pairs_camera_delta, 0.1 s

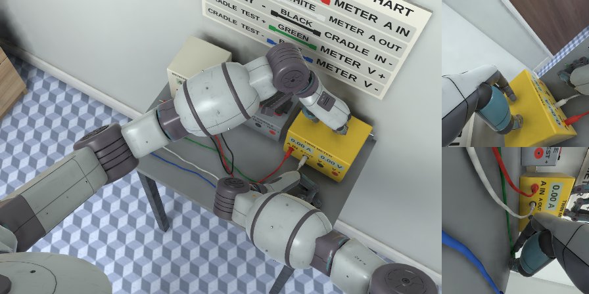R 239 159 1330, 75 58 32, 50 -81 31, 7, tips 20 39 153, 24 76 155, 9 55 93. L 264 -59 1287, 14 19 97, -87 -44 21, 19, tips 21 -31 152, 22 -88 154, 9 -54 91. Base. Camera 1290, 0 -42 -91

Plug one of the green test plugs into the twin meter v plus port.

R: position x=+1 y=+1 z=+3 rotation rx=+0.0 ry=-0.1 rz=+0.0 grip=-7 thumb thumb_x=+1 thumb_y=+6 thumb_z=+0 index index_x=+0 index_y=-5 index_z=+0 middle middle_x=+0 middle_y=+0 middle_z=+0 | L: position x=-1 y=+3 z=+13 rotation rx=-0.1 ry=-0.7 rz=+0.4 grip=+5 thumb thumb_x=+1 thumb_y=+4 thumb_z=+1 index index_x=+0 index_y=+0 index_z=+1 middle middle_x=+0 middle_y=+0 middle_z=+0 | base forward=+0 left=+0 turn_left=+0.0
